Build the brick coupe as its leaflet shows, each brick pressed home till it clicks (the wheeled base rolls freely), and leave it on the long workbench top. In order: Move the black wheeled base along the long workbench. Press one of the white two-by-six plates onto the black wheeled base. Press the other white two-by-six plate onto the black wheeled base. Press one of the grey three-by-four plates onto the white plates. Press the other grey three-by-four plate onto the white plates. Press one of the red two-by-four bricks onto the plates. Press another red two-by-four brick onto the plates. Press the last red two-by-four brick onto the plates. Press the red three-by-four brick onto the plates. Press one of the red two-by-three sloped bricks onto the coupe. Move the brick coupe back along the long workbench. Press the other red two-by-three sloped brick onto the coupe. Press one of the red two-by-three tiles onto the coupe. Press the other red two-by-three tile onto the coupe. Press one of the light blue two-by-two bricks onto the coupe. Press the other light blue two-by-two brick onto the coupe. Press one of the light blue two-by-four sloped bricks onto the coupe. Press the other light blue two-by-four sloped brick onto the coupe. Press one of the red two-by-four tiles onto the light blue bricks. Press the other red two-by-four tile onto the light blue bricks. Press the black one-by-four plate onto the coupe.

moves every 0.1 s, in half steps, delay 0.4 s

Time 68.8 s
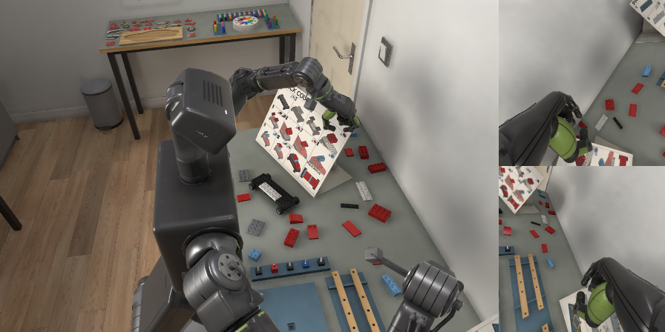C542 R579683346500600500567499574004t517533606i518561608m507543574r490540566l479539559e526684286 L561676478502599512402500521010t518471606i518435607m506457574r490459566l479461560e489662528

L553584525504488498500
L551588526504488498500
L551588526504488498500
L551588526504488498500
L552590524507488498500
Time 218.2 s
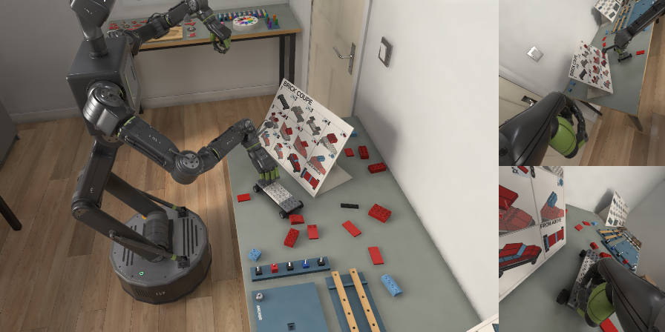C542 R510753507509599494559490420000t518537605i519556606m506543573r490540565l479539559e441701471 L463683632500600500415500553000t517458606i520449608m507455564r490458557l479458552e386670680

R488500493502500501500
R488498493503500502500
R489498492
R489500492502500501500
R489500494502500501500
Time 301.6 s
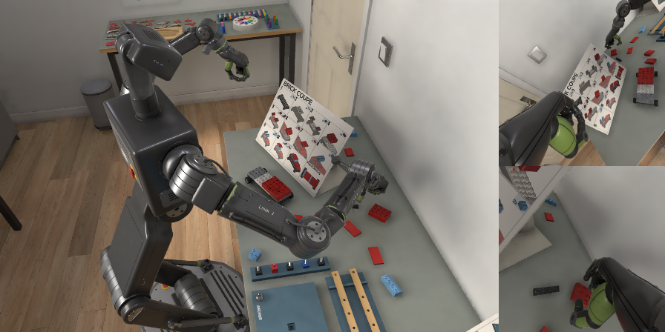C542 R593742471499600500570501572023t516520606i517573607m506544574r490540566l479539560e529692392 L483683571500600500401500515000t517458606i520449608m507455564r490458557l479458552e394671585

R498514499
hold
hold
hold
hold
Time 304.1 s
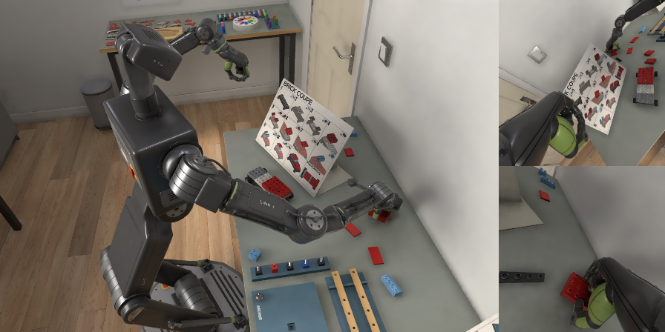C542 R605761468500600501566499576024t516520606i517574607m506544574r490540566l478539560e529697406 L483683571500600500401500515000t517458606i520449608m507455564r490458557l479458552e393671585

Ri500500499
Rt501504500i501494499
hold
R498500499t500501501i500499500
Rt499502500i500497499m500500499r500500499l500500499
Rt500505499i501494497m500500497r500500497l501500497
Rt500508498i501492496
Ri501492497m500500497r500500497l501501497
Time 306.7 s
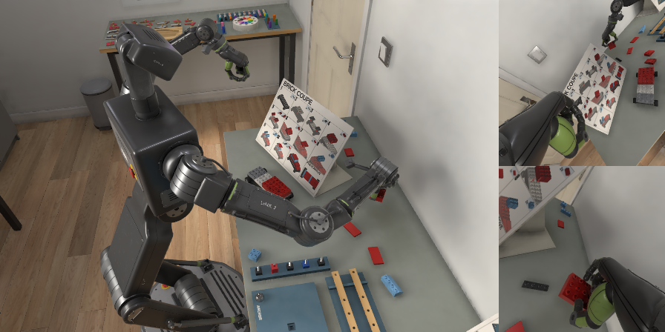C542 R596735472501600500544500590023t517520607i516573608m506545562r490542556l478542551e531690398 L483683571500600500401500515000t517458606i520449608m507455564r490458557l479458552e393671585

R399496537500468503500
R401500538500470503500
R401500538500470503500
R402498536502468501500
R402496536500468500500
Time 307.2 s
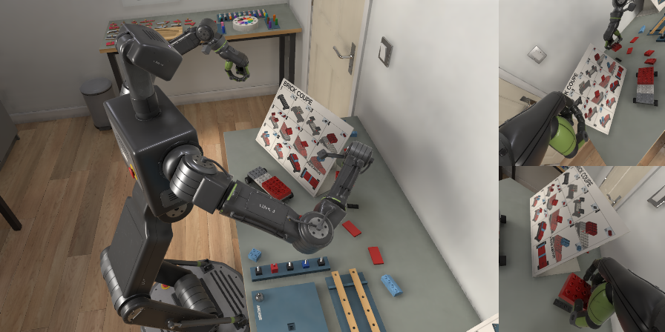C542 R570728482501600500516500599023t517520607i516573608m506545562r489543556l478542551e530690394 L483683571500600500401500515000t517458606i520449608m507455564r490458557l479458552e394671585

R399498537499470502500
R399500537500470503500
R400504539502470501500
R403510539500470500500t501505499i501496499r500501500
R500498497500500500500t500497502i499499503m500499509r501498507l501498507
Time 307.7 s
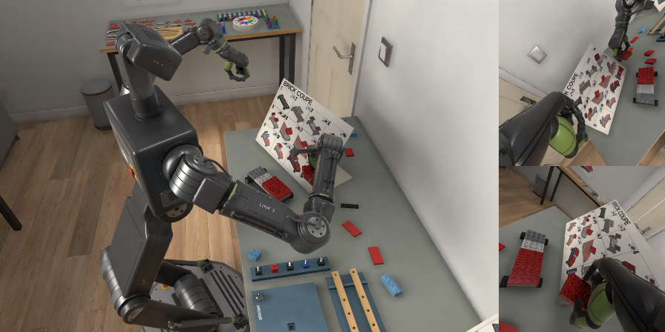C542 R543728492500600500486500599023t517520607i516573608m506545562r489543556l478542551e530693398 L483683571500600500401500515000t517458606i520449608m507455564r490458557l479458552e394671585

Rt501499502i500498503m500499512r501497510l501497509
Rt500501502i500497502
Rt500504500i500495500
Rt500505500i501495500
Rt500505500i501495500
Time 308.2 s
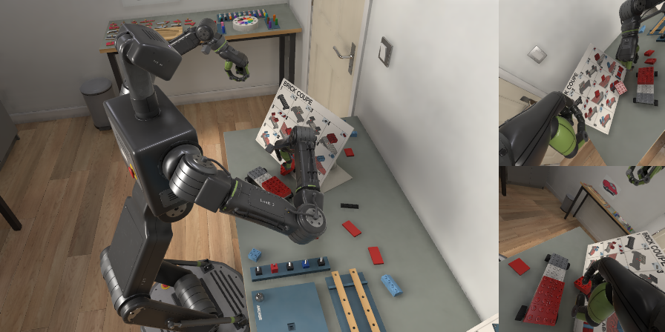C542 R524729501500600500467500594009t517529605i518563606m506544565r490542558l478541552e529697405 L483683571500600500401500515000t517458606i520449608m507455564r490458557l479458552e394671585

Ri500495500
Rt500503500i500495500
R500498497t500503500i501495500
Rt500503500
Rt500503500
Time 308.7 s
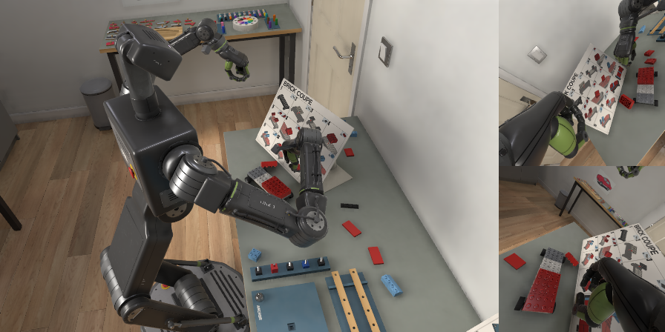C542 R527729499500600500470500595003t517533607i519557608m506544574r491540566l479539560e529696404 L483683571500600500401500515000t517458606i520449608m507455564r490458557l479458552e394671585

Rt500503500
Rt500505500
Rt500505499
Rt500502498i500497498
Rt501505496i501494496m500500497r500501498l500501498
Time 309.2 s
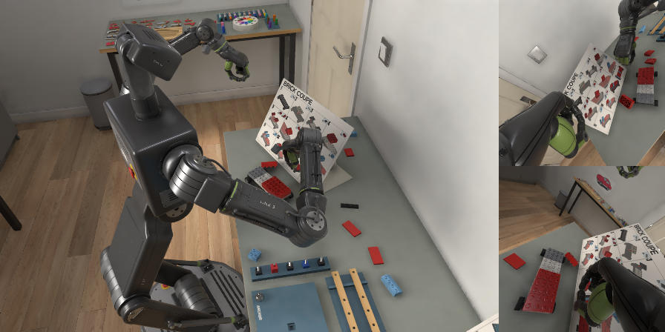C542 R527729499500600500470500595000t517537607i520551608m506544574r491540566l479539560e529696404 L483683571500600500401500515000t517458606i520449608m507455564r490458557l479458552e394671585

Rt501508495i501491495r500500497l501500497
R501498496t501508496m500500497l501500497
Ri500493496m500500497r500500497l501500497
Ri499495496m500500497r500500497
Rt502507496m500500497r499500497l500500498
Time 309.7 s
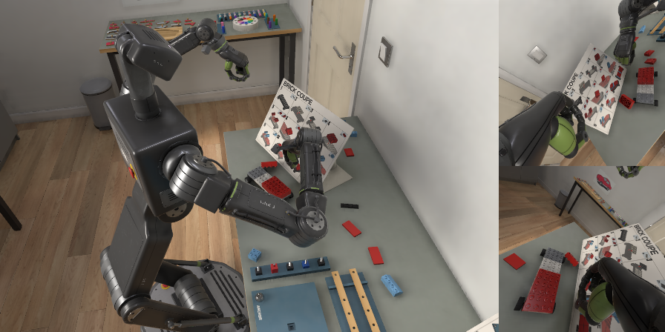C542 R527729499500600500470500595000t517540606i520551607m506544572r491540564l479539558e529696404 L483683571500600500401500515000t517458606i520449608m507455564r490458557l479458552e394671585

Ri500494496m500500497r499500497l500500498
Rt502508496m500500497l500500498
Rm500500497r500501498l500501498
Rm500500497
Rm500501498r500501499l500501499
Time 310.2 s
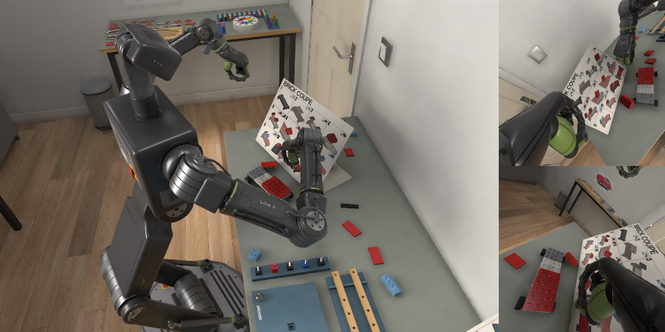C542 R527729499500600500470500595000t517541606i521550607m506544568r490540560l479539554e529696404 L483683571500600500401500515000t517458606i520449608m507455564r490458557l479458552e394671585

Rr500501499l500501499
Rm500501499r500501499
Rr500501499l500501499
Rr500501499
Rr499502499
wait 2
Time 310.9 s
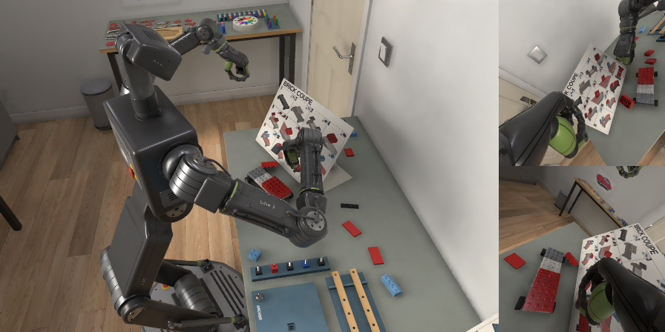C542 R527729499500600500470500595000t517541606i519550608m506545563r490542556l478541551e529696404 L483683571500600500401500515000t517458606i520449608m507455564r490458557l479458552e394671585

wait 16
Lt503484489i503516489
Lt503489499i500505504m500500501
Lt501511515i496481518m500501504r500501502l500500501
Lt498538518i496458518m499501507r500501504l501501504
Lt496550511i497450507m499501508r500503505l500501503
Lt499537502m500500506r500501506l500502505
Lt500519497i500485496l500501504
Lt500509498r500499503l500501504
Li500498499
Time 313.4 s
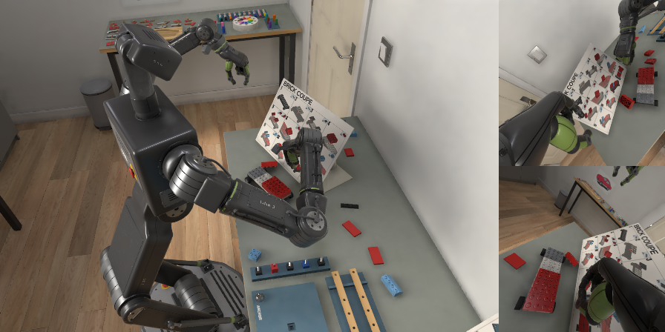C542 R527729499500600500470500595000t517541606i519550608m506545563r489543556l478542551e529696404 L483683571500600500401500515030t517482625i515418628m506457570r490459560l479459554e394671585

hold
hold
R503478490500504500500t502510494i502491494m500500501r500500501 L503484490503500500500t500489501i500504500
R511456478500508500500t504517488i504485488m500499502l501500501 L509480482508498499500i500504500
R523438460500516500500t505523482i505480482m500499501 L518512466517496498500i500502500
R532430441500524500500 L527552451522494497500t500498500
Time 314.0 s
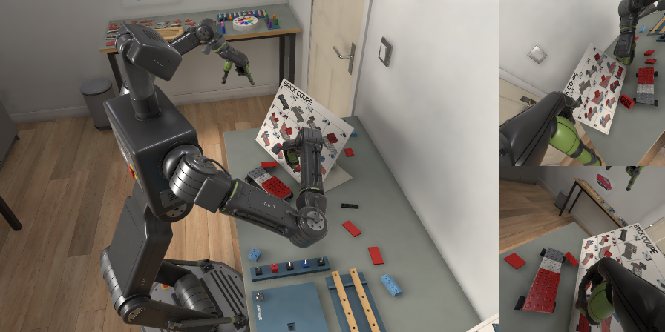C542 R527729499500600500470500595000t517541606i519550608m506545563r489543556l478542551e529696404 L483683571500600500401500515070t515513623i515399625m507456574r490459566l478461560e394671585

R536424432500528500500t505523482m500501499r500500499 L531576443527492498500i500496498
R538420431500530500500t505522483i505480483l500500499 L532582444530492497500i500494498
R538420431500530500500t505522484 L533584447530494497500t500492501i500498500m500500499l501500499
R538424431500528500500t505521484i505481484 L530584450530494497500t500500501i500495498m499500500l501500500
R538426431500528500500t504521485i504482485 L530582450530492497500t500502500i500497498
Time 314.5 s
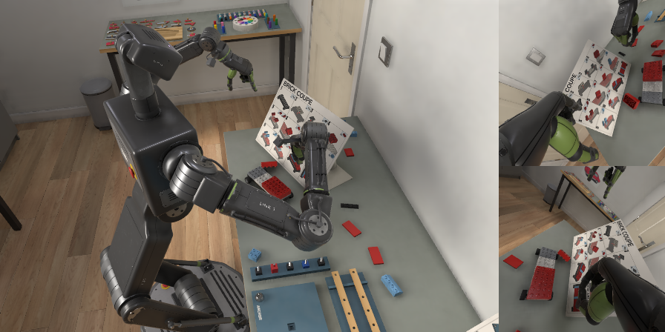C542 R533715489500600500484500599000t517541606i519550607m506544564r490543557l479542552e531690396 L488689564502599513401500511055t515502624i515407627m507456574r490459566l478461560e399672585

R538426431499530502500t504520485l500500501 L531584449530492497500i500500499
R539430429499528502500 L531584449530494497500t500491501i500507502m500500499r500500499l500500499
R538440433500526500500m500499501r500500501 L532582451530494497500t500501500i500501500m501500500r499500500l499500500
R530464447498520499500 L532580451528492499500t500502499l500500501
R519488464498514499500 L531580449530492500500t500505499r500500501l500500501e568548441
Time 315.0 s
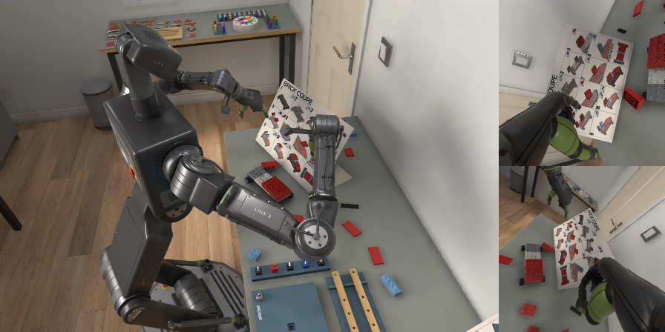C542 R544694470500600501512499599000t517541606i519550607m506545563r490543556l478542551e529679380 L497712550501592540400499504056t515501625i515403625m506457574r490459566l479461559e414686581

R510498483500508500500l501500500 L531578453528494499500e563540440
L527570461526494499500
L514556475514496501500
L503542490506500499500
L498522499
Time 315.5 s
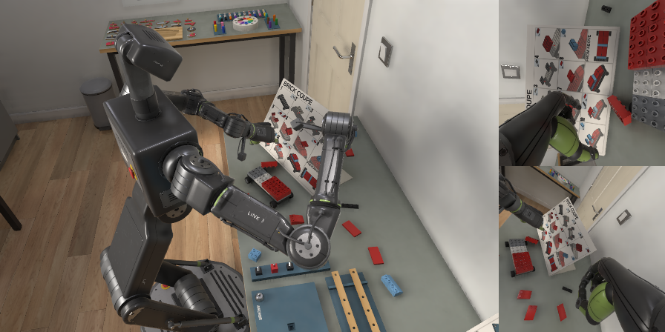C542 R552684456500600501531499595000t517541606i520550607m506544564r490543557l478542552e525671370 L506735537498577564400500497055t515501624i515405626m507457574r490459566l479461560e433701567

L497506500
hold
hold
hold
hold
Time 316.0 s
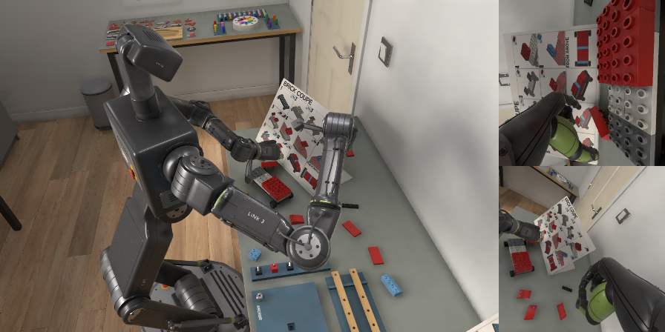C542 R553684456500600501532500595000t517541606i520550607m506544564r490543557l478542552e525671370 L509747533497570571400500495056t515502624i515405625m507457574r490459566l479461560e439708557

hold
R495496504
hold
R496498502
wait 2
L496500502
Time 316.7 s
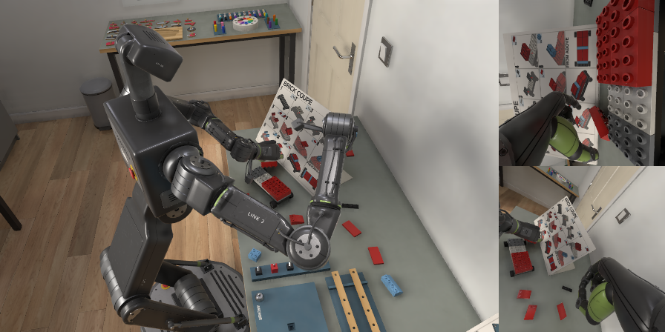C542 R553684456500600501532499595000t517541606i520550607m506544564r490543557l478542552e525671370 L509747533497571571400500495056t515502624i515405625m507457574r490459566l479461560e439708557

L495512504
L494524505
L494532505
L496536502
L497532500499500502500
L497522500
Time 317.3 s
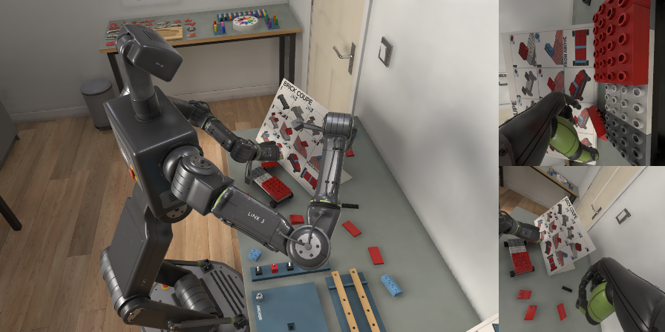C542 R552684456500600501532499595000t517541606i520550607m506544564r490543557l478542552e525671370 L509749533496571571400500495056t515502624i515405625m507457574r490459566l479461560e439709558

L497510500
hold
hold
Lt500495500i500505500
hold
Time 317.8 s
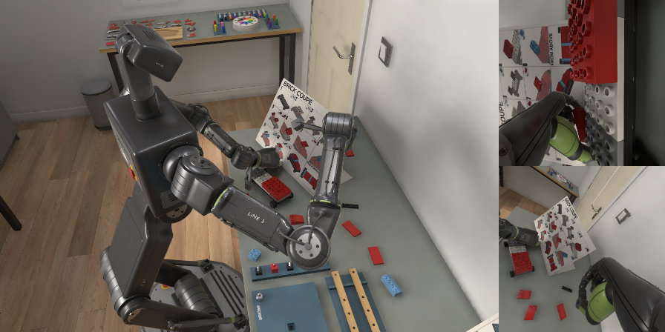C542 R552684456500600501532499595000t517541606i520550607m506544564r490543557l478542552e525671370 L509757534496571571400499495056t515502624i515405625m507457574r490459566l479461560e437711556

Lt500495500i500505500
Lt500495500i500505500
Lt500495500i500505500
Lt500496500i500505500
Lt500496500i500505500
Lt500496500i500505500
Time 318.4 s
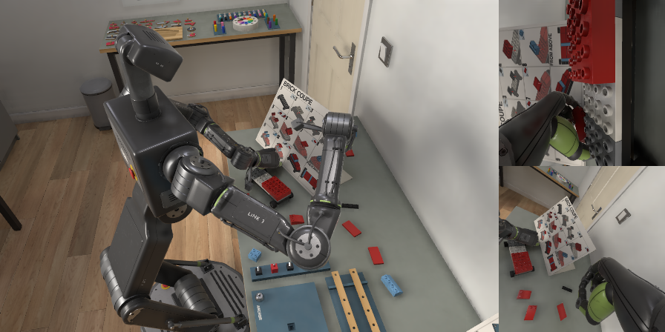C542 R552684456500600501532499595000t517541606i520550607m506544564r490543557l478542552e525671370 L509757534496571571400499495048t515496624i515411625m507457574r490459566l479461560e436711556

Lt500497500i500503500
Lt500489500i500510500m500500498r500500498l500500498
Lt501482498i501518498m500500497r500500497l501500497
Lt501480498i502520498m500500497
Lt501479498i502521497m500500497r500500497l501499497
Li502522497m500500497r500500497
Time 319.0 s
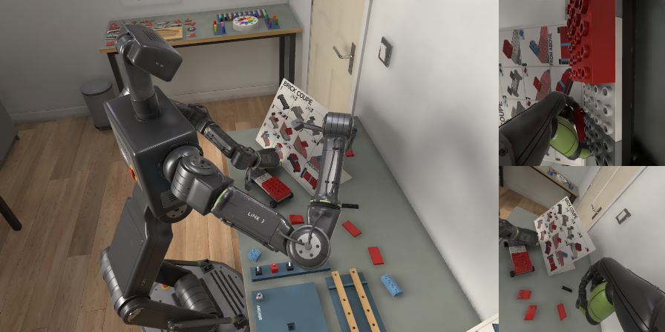C542 R552684456500600501532499595000t517541606i520550607m506544564r490543557l478542552e525671370 L509757534496571571400499495040t515492624i515416625m507457574r490459566l479461560e436711556

L497486500498500499500m500500497r500500497l500500498
L497470500496500499500i502521497m500500497r500500497l500500498e504486511
L491464506486500499500e492480524
L486468512471500498500t502478497m500500497r500499497l500499498
L481476516464500498500
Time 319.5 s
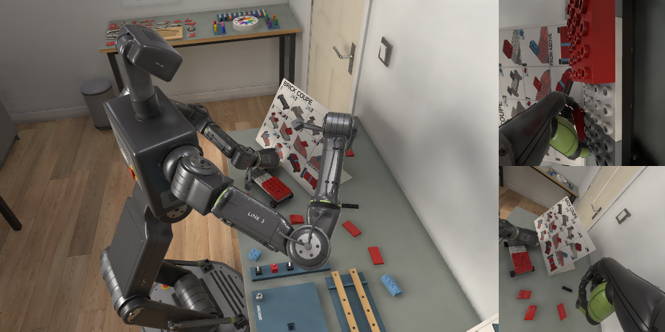C542 R552684456500600501532499595000t517541606i520550607m506544564r490543557l478542552e525671370 L509757534496571570400499495038t515491625i515418626m507456569r490459561l479460555e436711556

L479480514462498497500
L481484516461498498500m500499498r499499499l500499499
L482488517463500499500
L481490516462500497500
L481492516462500497500r500499499l500499499
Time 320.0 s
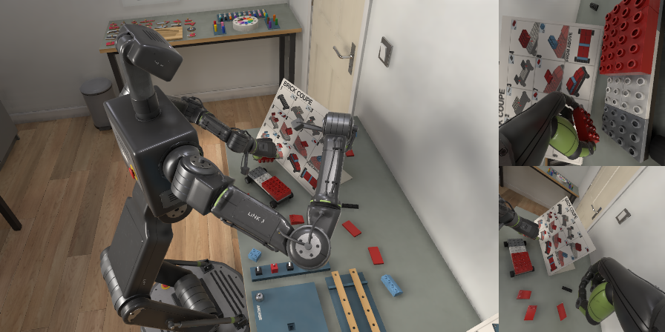C542 R552684456500600501532499595000t517541606i520550607m506544564r490543557l478542552e525671370 L506750535497585553400500495038t515490624i516418626m507456565r490459557l479459552e431707563

L481494516461500498500
L481496516461500498500
L482496517463500499500
L482496517464500498500e456468522
L484498515462500497500e457470517
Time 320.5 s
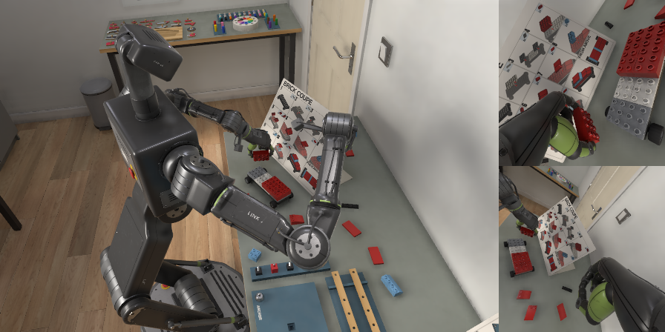C542 R552684456500600501532499595000t517541606i520550607m506544564r490543557l478542552e525671370 L501748538499598520400500495039t515490624i516418626m507455563r490458556l478458551e416703572

L482500514461500498500
L482502514461500498500
L480502513462500497500
L480502513462500497500
L480504513463500499500
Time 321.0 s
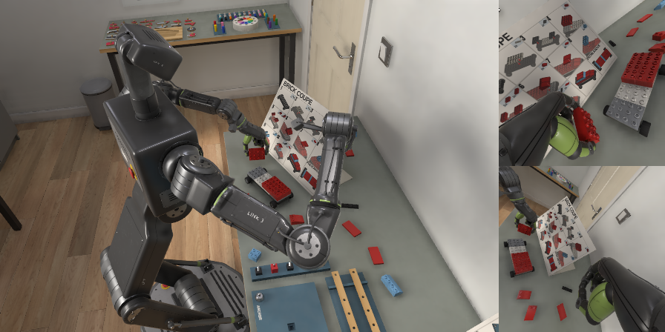C542 R552684456500600501532499595000t517541606i520550607m506544564r490543557l478542552e525671370 L497748541500599484400500495039t515490624i516418626m507455563r490457556l478458551e403696577

L480508513463500499500
L482512514461498498500
L482516511461500498500
L483524510464500498500
L487528508474500498500
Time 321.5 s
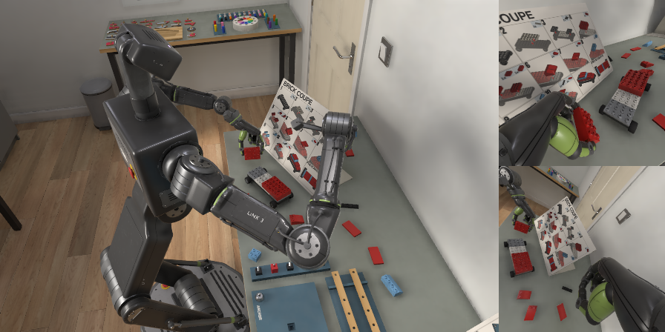C542 R552684456500600501532500595000t517541606i520550607m506544564r490543557l478542552e525671370 L492749543502587450400499495039t515490624i516418626m507455563r490457556l478458551e394691579

L493530502488500499500
L497520498
hold
L498500499
hold
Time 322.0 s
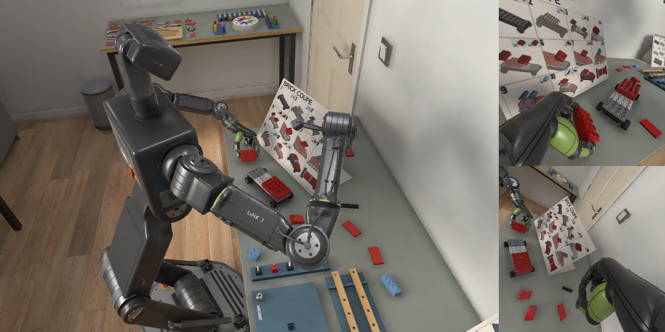C542 R552684456500600500532500595000t517541606i520550607m506544564r490543557l478542552e525671370 L488755546504568427400500495039t515490624i516418626m507455563r490457556l478458551e391698575

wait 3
L501496498
hold
L498498499
hold
hold
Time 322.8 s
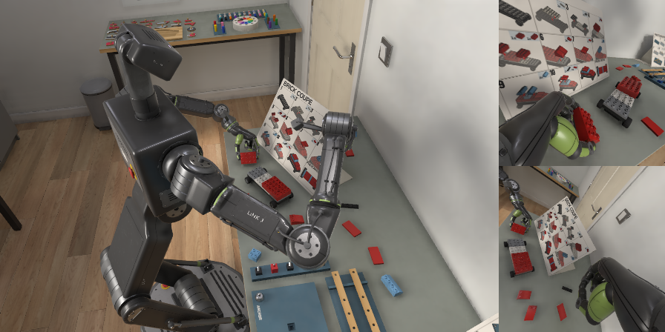C542 R552684456500600500532500595000t517541606i520550607m506544564r490543557l478542552e525671370 L488757545504568427400500495039t515490624i516418626m507455563r490457556l478458551e392700574

Lt501481498i501519498
L498500503t501485499i501515499
L498504506t501488499i500512499
L498504509t501490499i501511499
L498504509t500491499i500510499
L498504509t500492500i500508500
L497504508l501501500
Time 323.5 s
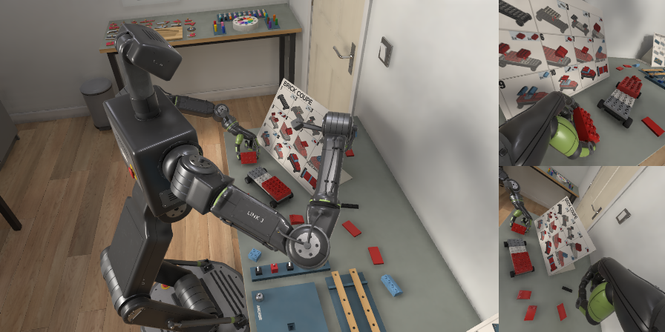C542 R552684456500600501532500595000t517541606i520550607m506544564r490543557l478542552e525671370 L488757546504568427400500495039t515490624i515417626m507455563r490457556l478458551e392700574

L497506508t500492500i500507500m500500501r500500501l501501501
L498506509t500493500
L500506507m500500502r500500501
L500506507t500494500r500500501l500500501
L499504504
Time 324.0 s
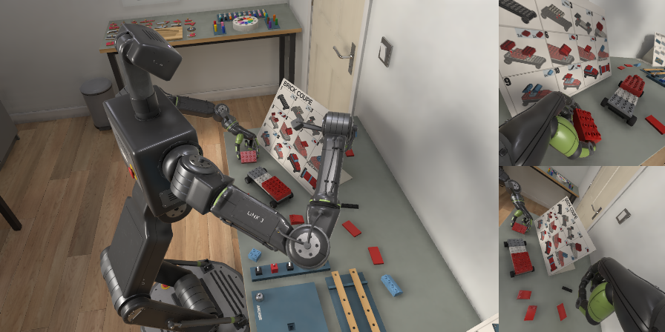C542 R552684456500600501532500595000t517541606i520550607m506544564r490543557l478542552e525671370 L488759548504568427400500495039t515490624i514418626m507455563r490457556l478458551e392701573

Lt500494499i501506499
Lt500493499i501506499
Lm500500501
Lr500501501
L497498500t500496500i500504500
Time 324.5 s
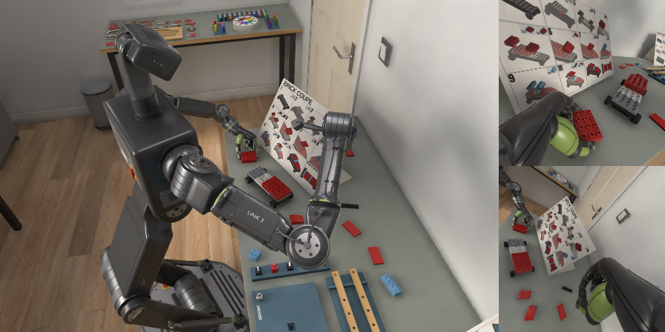C542 R552684456500600500532500595000t517541606i520550607m506544564r490543557l478542552e525671370 L488760550504568427400500495036t515488625i514420626m507455565r490458558l478459552e393702573

Lt500499500i500501500m500500499r500499500
Lt500501500i500499500r500499499
Lt500503500i500497500
Lt500506500i500494500m500500501r500500501l500500501
Lt500515500i500485500m500501505r500502504l501502503
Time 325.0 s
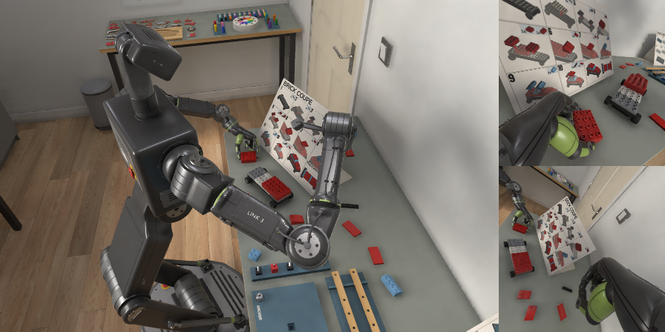C542 R552684456500600500532500595000t517541606i520550607m506544564r490543557l478542552e525671370 L488760550504568427400500495037t515489624i515419625m507455566r490458559l478459553e393702573

Lt500511500i500488500m500501507l500501503
Lr499499503
Lt501500500i501500500m500500504r500499503l500500502
Lr500500502
L498492499r500500502l500500502
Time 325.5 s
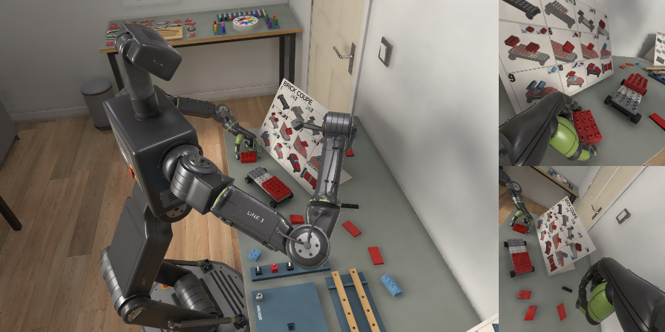C542 R552684456500600500532500595000t517541606i520550607m506544564r490543557l478542552e525671370 L488760550504568427400500495055t514501624i515406626m507456568r490459561l479460555e393702573

L498480499r500501501l500500502
L500468497r500501501
L500456497r500501501
L500454497m500500501r500501501l501501501
L500470500
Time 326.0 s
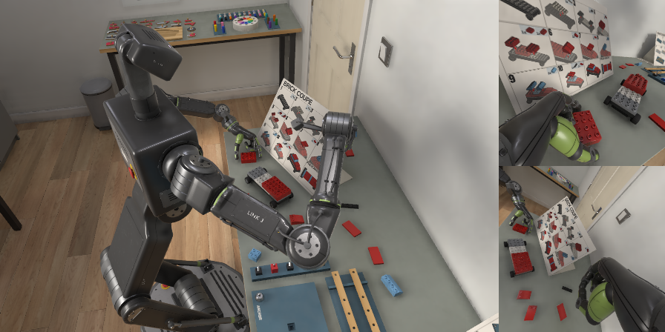C542 R552684456500600500532500595000t517541606i520550607m506544564r490543557l478542552e525671370 L488760550504568427400499495058t515503624i515404626m507456574r490458564l478460558e393702573

hold
hold
hold
Li500499500
Lt500502500i502497500m499499511
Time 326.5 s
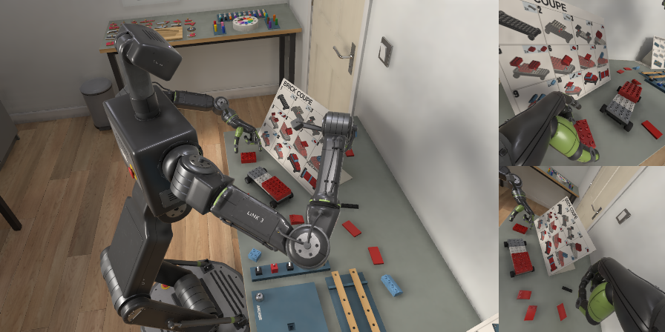C542 R552684456500600501532500595000t517541606i520550607m506544564r490543557l478542552e525671370 L488751550504569427400500495058t515503624i515404626m507456574r490460566l479461560e391697575

Lt500505500i505494500m498488533
Lt500508499i507492499m499459546
Lt500507499i506494499m501446536
Lm502453515
Lm501474502
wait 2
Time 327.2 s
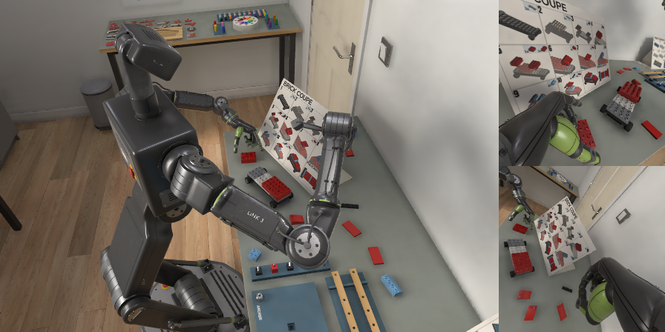C542 R552684456500600501532500595000t517541606i520550607m506544564r490543557l478542552e525671370 L488751550504568427400500495074t515508624i520397625m505442610r490460566l479461560e391697575

L498480499507500500500t500492502i500505501m500504500
L497460498514500501500t500490502i500510501m500512500
L497440498523500500500t500492501i500508500
L497428498527500501500t500495500i500500499m500504500e491440526
L498420496532500501500t500499500i500498499
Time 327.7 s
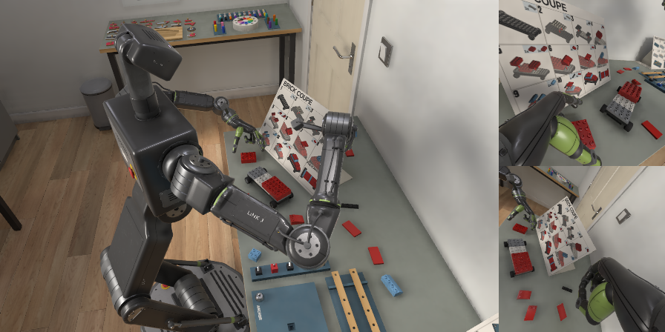C542 R552684456500600500532500595000t517541606i520550607m506544564r490543557l478542552e525671370 L488751550504568427400500495096t515512623i524395625m506394626r490460566l479461560e391697575

L499418494533500503500t500493501i500502501m500504500r500500499l500500499
L499418492533500503500t500499500i500503500m500502500r500500501l501500500
L500428490533502503500t500491501i500503501m500504500r500500499l500500499
L498476489533502503500t500502499i500500499m500499499r500500501l500500501
L500532487532500501500t500496500i500501500m500503500r500500499l500500499
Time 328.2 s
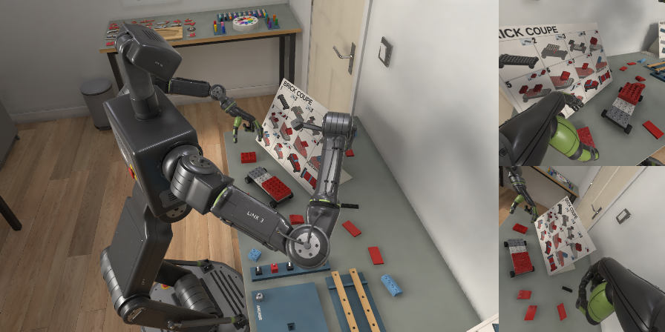C542 R552684456500600500532500595000t517541606i520550607m506544564r490543557l478542552e525671370 L488735550503583444400500494083t515502625i524403626m506404626r490460566l479461560e388684581

L497564490532500501500t500505499i500499499m500498500r500500501l500500501
R497498500 L498574493534500501500
L498572493533500500500
L500564493527500501500
L499552494517502500500
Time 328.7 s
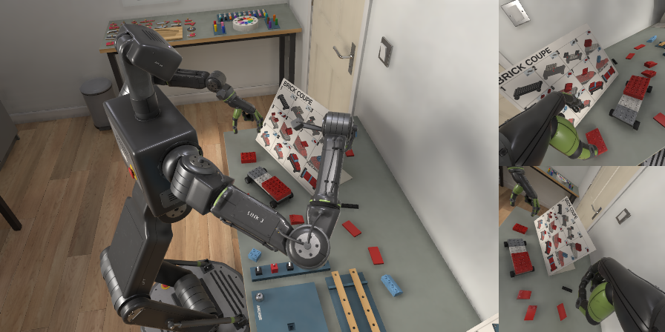C542 R552684456500600501532500595000t517541606i520550607m506544564r490543557l478542552e525671370 L488726549501596473400499495075t515497625i523407626m506408625r490460566l479461559e390679583

L498538499508502499500
L497520500
hold
hold
hold
